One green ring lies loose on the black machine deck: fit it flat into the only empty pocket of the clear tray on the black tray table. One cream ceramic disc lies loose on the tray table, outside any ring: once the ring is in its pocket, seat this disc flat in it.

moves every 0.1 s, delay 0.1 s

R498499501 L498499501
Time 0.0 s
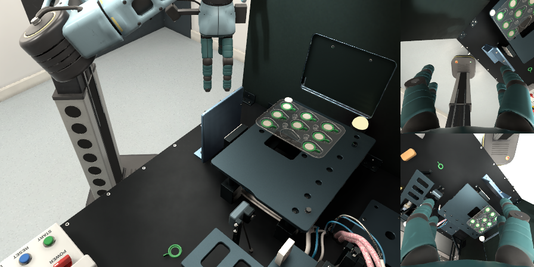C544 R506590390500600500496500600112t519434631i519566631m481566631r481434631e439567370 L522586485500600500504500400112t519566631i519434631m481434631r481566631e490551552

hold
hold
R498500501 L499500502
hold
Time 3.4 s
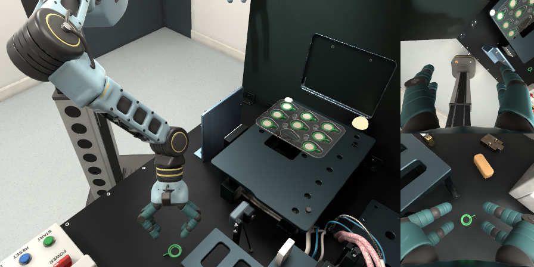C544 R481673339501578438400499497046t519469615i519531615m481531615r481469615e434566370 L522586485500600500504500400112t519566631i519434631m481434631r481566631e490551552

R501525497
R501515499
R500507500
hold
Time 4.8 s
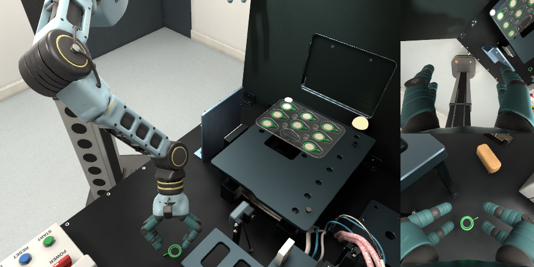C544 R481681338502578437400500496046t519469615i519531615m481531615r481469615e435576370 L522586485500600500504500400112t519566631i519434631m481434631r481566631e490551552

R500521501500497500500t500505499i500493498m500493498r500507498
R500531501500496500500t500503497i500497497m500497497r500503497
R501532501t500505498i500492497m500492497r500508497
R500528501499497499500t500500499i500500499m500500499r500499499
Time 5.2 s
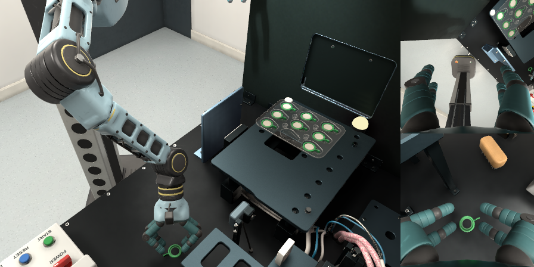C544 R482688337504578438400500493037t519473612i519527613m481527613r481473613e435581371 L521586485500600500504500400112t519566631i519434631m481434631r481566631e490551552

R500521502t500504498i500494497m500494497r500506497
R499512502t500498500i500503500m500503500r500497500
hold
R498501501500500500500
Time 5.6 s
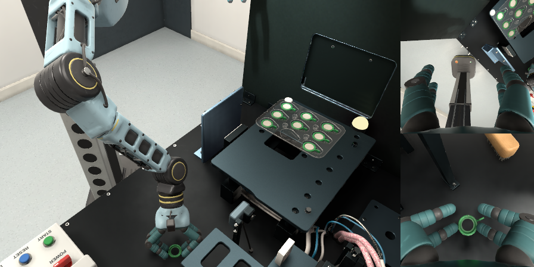C544 R482694337506578437400500491033t519475611i519524611m481524610r481476611e436588373 L522586485500600500504500400112t519566631i519434631m481434631r481566631e490551552

Rm500504501r500497501
Rr500497501
Rm500504501
Rm500504502
Rr500497502
hold
Rr500496502
R499500500t500510498i500490498m500490499r500509499
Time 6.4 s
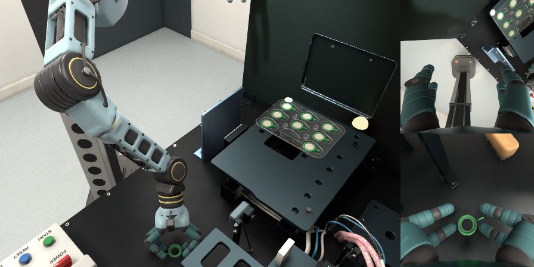C544 R482694338506578437400500491037t519473611i519527611m481526611r481474611e436588373 L521586485500600500504500400112t519566631i519434631m481434631r481566631e490551552

R499499500r500510498
R499498500m500491498
Rt500506499i500494499m500498499r500502499
Rt500502499i500497498m500496498r500503498
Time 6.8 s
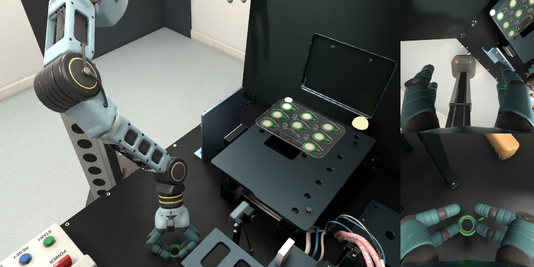C544 R482694337506578437400500491020t519482610i519518610m481520610r481480610e436588373 L522586485500600500504500400112t519566631i519434631m481434631r481566631e490551552

Rt500503498i500495497m500493497r500506497
Rt500503498i500495497m500492496r500508496
Rt500503498i500495497m500491496r500509496
R499497501m500491495r500509495
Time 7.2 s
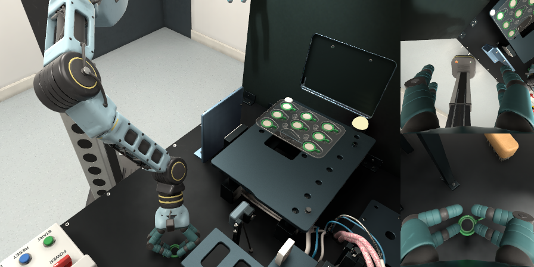C544 R482694337506578437400500491010t519486608i519513607m481518610r481481610e436588373 L521586485500600500504500400112t519566631i519434631m481434631r481566631e490551552

R499494501t500501499
R499489501
R499484501
R499484501
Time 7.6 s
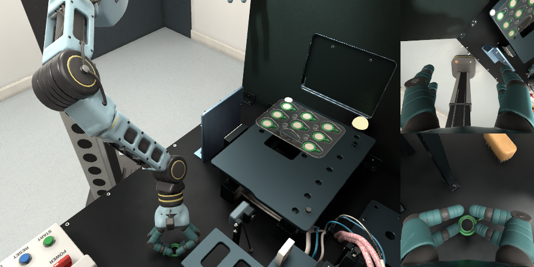C544 R482693337506578437400500491006t519488606i519510605m481518610r481481610e436586373 L522586485500600500504500400112t519566631i519434631m481434631r481566631e490551552

R499488501
hold
hold
hold
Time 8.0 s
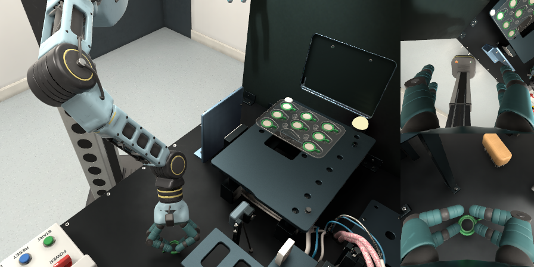C544 R482689338506578437400500491006t519488606i519510605m481518610r481481610e435583372 L521586485500600500504500400112t519566631i519434631m481434631r481566631e490551552

R506486509500495500500
R514473517500489500500
R522459527500483500500
R528453533500479500500
R532450537500476500500
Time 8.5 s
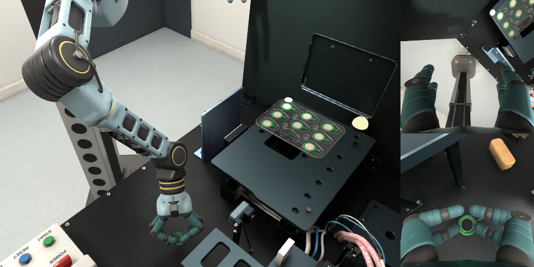C544 R486682342511578438402500482006t519488606i519510605m481518610r481481610e435577370 L522586485500600500504500400112t519566631i519434631m481434631r481566631e490551552

R534451538500475500500
R536453539500474500500
R538455540500473500500
R540458542500471499500
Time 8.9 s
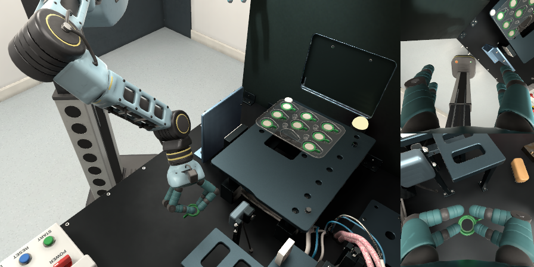C544 R497667354527578443410500457006t519488606i519510605m481518610r481481610e434566370 L522586485500600500504500400112t519566631i519434631m481434631r481566631e490551552

R543461543500470499500
R544466544500469499500
R547470545500468500500
R549476545500468500500
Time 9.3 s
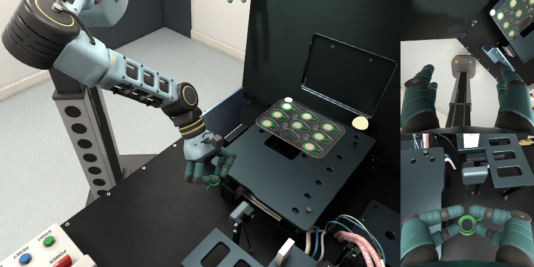C544 R509656365542578453425500434006t519488606i519510605m481518610r481481610e434560370 L521586485500600500504500400112t519566631i519434631m481434631r481566631e490551552

R551482546500467499500
R551487545500467499500
R552492544500466499500
R551496544500466499500
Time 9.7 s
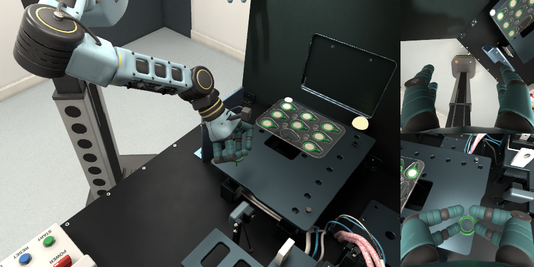C544 R527648382556578473457499410006t519488606i519510605m481518610r481481610e436566370 L522586485500600500504500400112t519566631i519434631m481434631r481566631e490551552

R552499544501466499500
R551502545501467499500e527547515
R550503545501467499500
R547505544500468498500
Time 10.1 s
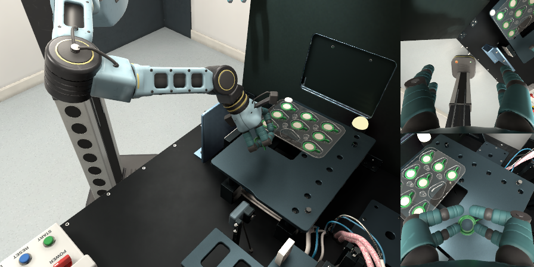C544 R544648396562579495492500400006t519488606i519510605m481518610r481481610e441582372 L521586485500600500504500400112t519566631i519434631m481434631r481566631e490551552

R543506541500470498500
R536508536500474498500
R530508531500479499500
R522509525500483499500
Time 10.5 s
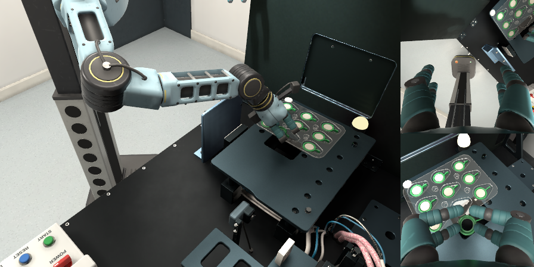C544 R558650409560578516526500403006t519488606i519510605m481518610r481481610e452592379 L522586485500600500504500400112t519566631i519434631m481434631r481566631e490550552

R516508519500487499500
R509505512
R504502507
hold
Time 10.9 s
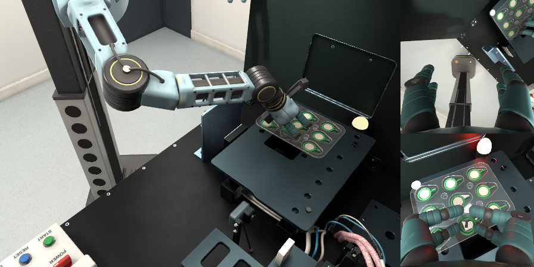C544 R564653416557578525540500409006t519488606i519510605m481518610r481481610e459597385 L522586485500600500504500400112t519566631i519434631m481434631r481566631e490550552

hold
hold
R498507500
R498514500
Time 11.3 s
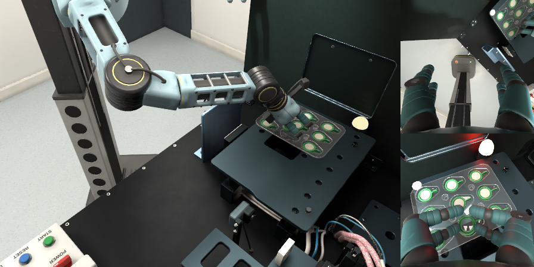C544 R565654417557578526542500409006t519488606i519510605m481518610r481481610e460597385 L521586485500600500504500400112t519566631i519434631m481434631r481566631e490550552

R497517500
R498515500
hold
hold
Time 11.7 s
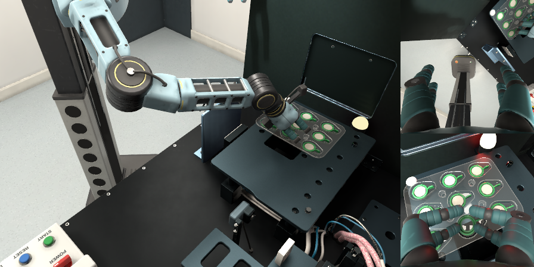C544 R565658417557578526542500409006t519488606i519510605m481518610r481481610e460599387 L522586485500600500504500400112t519566631i519434631m481434631r481566631e490550552

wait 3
Rt500499501i500501501m500493496r500508496
Rt500494502i500507503m500499498r500502498
Rt500488504i500514505m500506500r500495500
Rt500487504i500515505m500508501r500492501
